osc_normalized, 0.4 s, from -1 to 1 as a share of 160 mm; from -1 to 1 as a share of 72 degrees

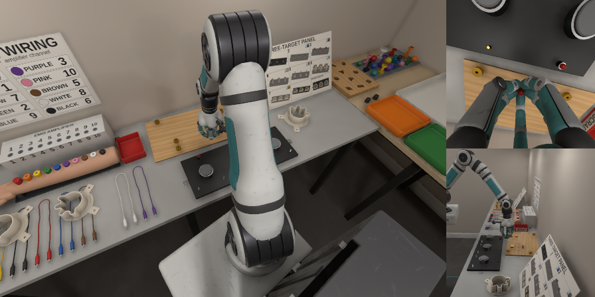R 528 -189 81, 0 0 -100, 79 61 0, 10, tips 0 -12 146, 12 -4 146, 8 10 146, -8 11 146, -12 -4 146. Base. Head -37 54. Camera 1 142 816, 47 -36 -81, -60 -80 0

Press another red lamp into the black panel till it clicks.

[-0.335, -0.359, -0.067, 0.000, -0.002, -0.147, 1.00, 0.000, 0.016, -0.020, -0.029, 0.009, -0.028, -0.022, -0.022, -0.029, 0.016, -0.019, -0.025, 0.025, 0.003, -0.024, 0.000, 0.000, 0.000, 0.000, 0.000]
